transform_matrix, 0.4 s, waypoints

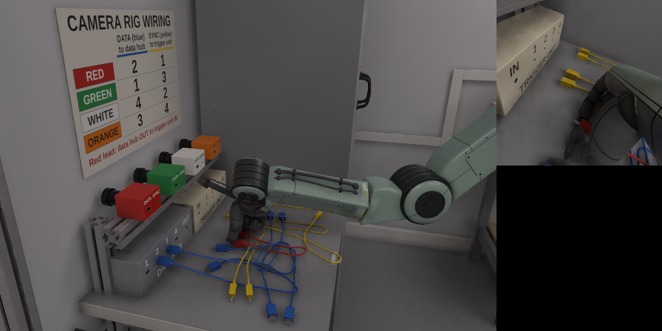R 697 281 2, 29 6 -96, 21 -98 0, 10, tips 22 36 129, 23 77 130, 8 52 89, -13 48 80. Camera 197 963 512, 53 -77 -36, -83 -56 0
matrix: 0.936 0.206 0.286 0.697 0.199 -0.978 0.056 0.281 0.292 0.004 -0.957 0.002; gripper: 0.010; thumb: 0.022 0.036 0.129; index: 0.023 0.077 0.130; middle: 0.008 0.052 0.089; ring: -0.013 0.048 0.080

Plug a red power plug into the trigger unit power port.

matrix: 0.936 0.206 0.286 0.667 0.198 -0.979 0.056 0.273 0.291 0.004 -0.957 0.001; ring: -0.013 0.048 0.079
